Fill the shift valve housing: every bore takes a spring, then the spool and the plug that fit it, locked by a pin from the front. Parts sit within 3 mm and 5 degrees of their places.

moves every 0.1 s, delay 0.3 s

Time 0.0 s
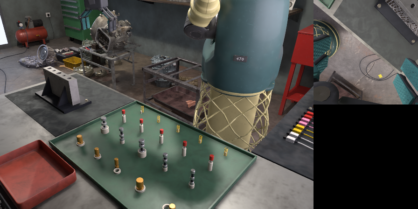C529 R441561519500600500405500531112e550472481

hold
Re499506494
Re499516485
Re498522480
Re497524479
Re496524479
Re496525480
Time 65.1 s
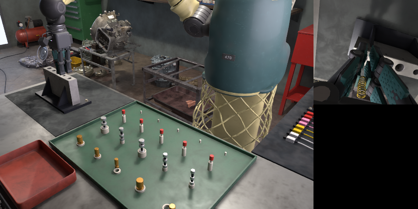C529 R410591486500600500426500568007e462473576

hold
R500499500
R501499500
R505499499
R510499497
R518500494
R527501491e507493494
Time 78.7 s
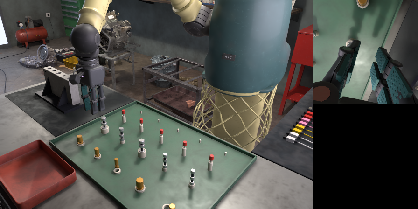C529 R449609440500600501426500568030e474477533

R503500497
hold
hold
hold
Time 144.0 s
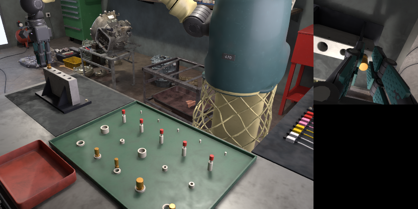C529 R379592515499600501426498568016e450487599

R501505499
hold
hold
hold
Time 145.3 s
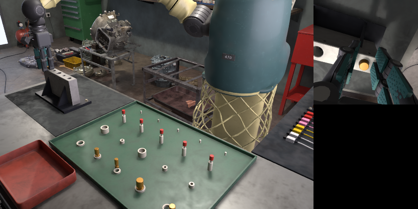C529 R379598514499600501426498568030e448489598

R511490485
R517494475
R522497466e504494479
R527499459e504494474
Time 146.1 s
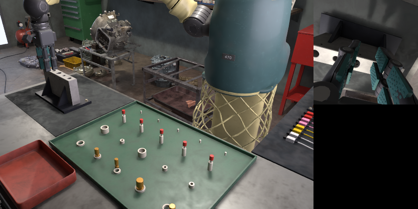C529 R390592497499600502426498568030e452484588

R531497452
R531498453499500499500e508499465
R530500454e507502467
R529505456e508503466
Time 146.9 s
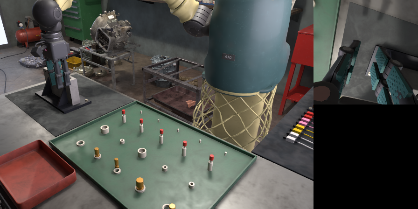C529 R416593457500600501426499568030e459481557

R527517454e511513460
R529517455
R530517458
R530515459499500500500
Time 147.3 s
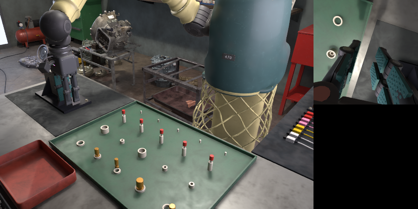C529 R429599437500600501426499568030e464484539

R528513458
R525511458e512518468
R523511462499500500500
R519514470
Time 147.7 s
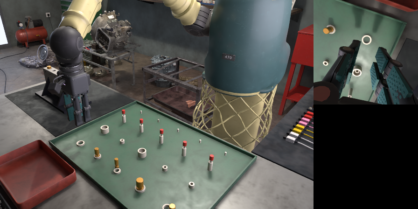C529 R442606418500600501426499568030e470490521

R515517478
R510516484
R506513490
R503506495
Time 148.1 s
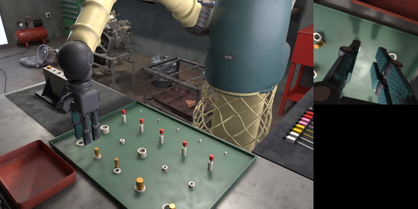C529 R451612403500600501426499568030e476498507

hold
R500499500
R499500501
R499500501
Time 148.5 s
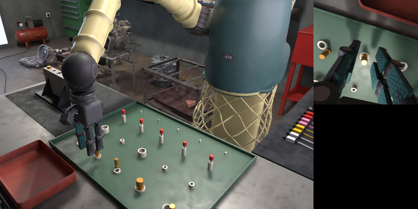C529 R453617399500600500426500568030e478502502

hold
R500499501
R499500502
hold
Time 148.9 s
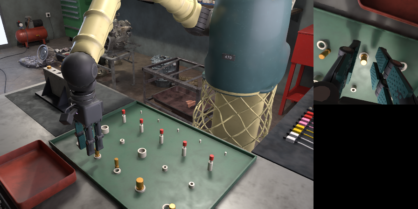C529 R453617399500600500426500568030e478502502

hold
hold
R501504500
R502510501
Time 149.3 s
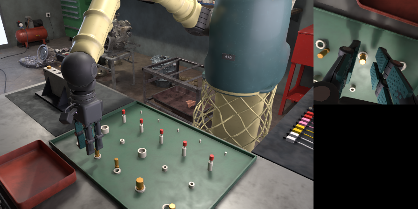C529 R453617400500600500426500568030e477502503

R502512501
R501510501
R500506501
R500503501
hold
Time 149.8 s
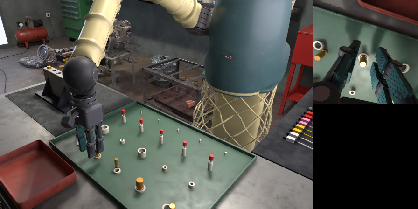C529 R453620400500600500426500568030e477503502

R501500500500500500477
hold
R501500501
hold
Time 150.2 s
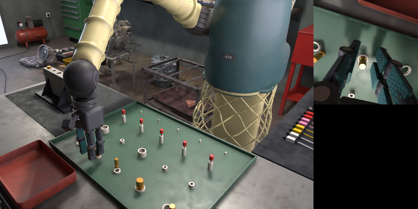C529 R453622400500600500426500568030e477504502

R500499500
R500495500500500500495
R501489500
R501481500
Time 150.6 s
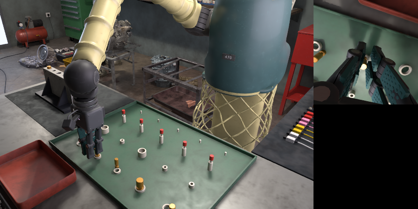C529 R453622400500600500426500568012e477504502

R501476500e500490507
R501476499
R501480499
R500486499
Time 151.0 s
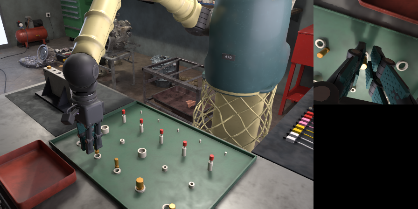C529 R453616400500600500426500568012e478502503

R500492499
R500497500
R500499500
hold
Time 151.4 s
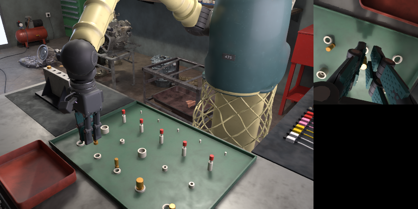C529 R454609400500600500426500568012e478498505

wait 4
R501500500
hold
hold
hold
R498500504
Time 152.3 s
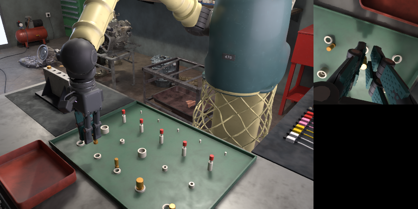C529 R454609400500600500426500568012e478498505

R495500509
R490498518
R486496526
R480491534
R475487540e482485535
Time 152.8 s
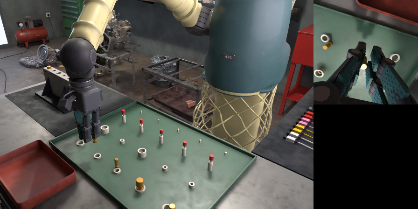C529 R452609403500600500426500568012e478497506

R474482543
R473482544
R472481543
R472480542
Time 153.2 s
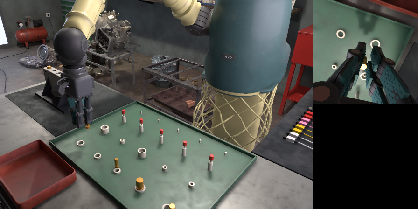C529 R443605418500600499426500568012e472491518

R472480543e487489540
R473481544e487490541
R475483543e490491539
R476483541e492492537
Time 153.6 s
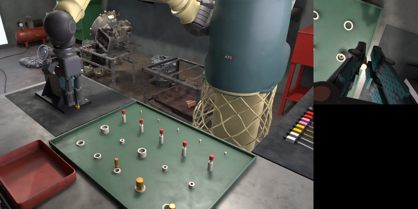C529 R430596437500600499426500568012e466483536

R475487541e492494536
R475491542e491496536
R473495543e491499535
R472497543e491502535
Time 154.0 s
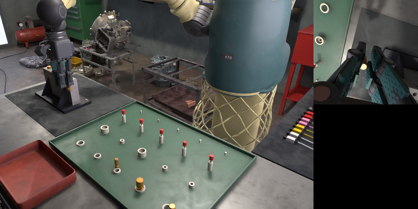C529 R419589455500600499426500568012e461479554

R471498545
R470498547
R470498546
R472498543e492507533
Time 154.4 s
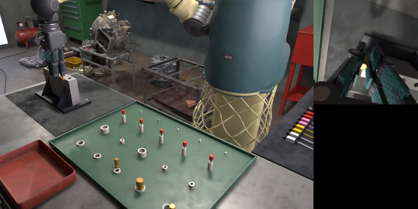C529 R407588475500600500426500568012e457479570

R475499539e493508531
R478501536e495507527
R483501530
R488500523
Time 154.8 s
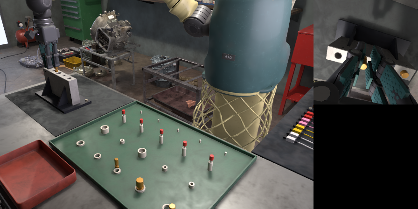C529 R394587494500600500426500568012e454481586

R493501515
R496503508
R498502504
hold
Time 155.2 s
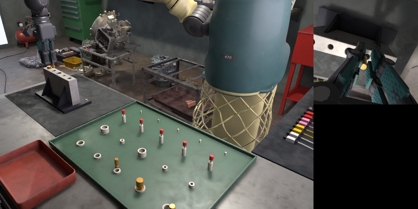C529 R387588506500600500426500568012e452484596

hold
hold
hold
R501500499
R502499498
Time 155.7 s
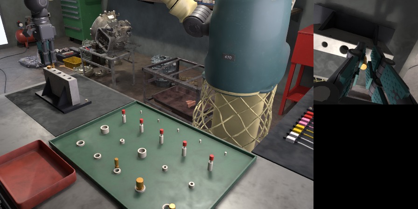C529 R386589508500600500426500568012e452484597

hold
hold
hold
hold
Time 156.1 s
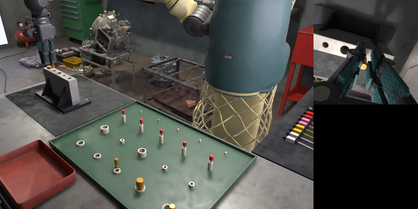C529 R387589507500600500426500568012e452484597

R500504501
R500509501
R501510500
R501509499
R501511500
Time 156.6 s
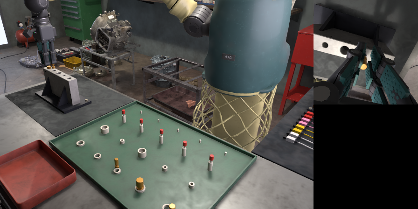C529 R387590508500600500426500568012e452484597

R502514501501500501500e496505499
R501512501e496505499
R501507501e498503499
Re499501499
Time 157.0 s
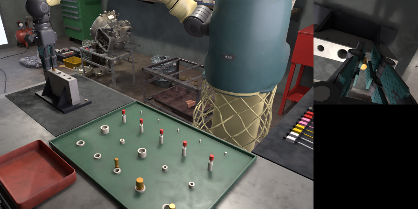C529 R387595507500600500426500568012e451485596

hold
hold
hold
R501500501500500500518
hold
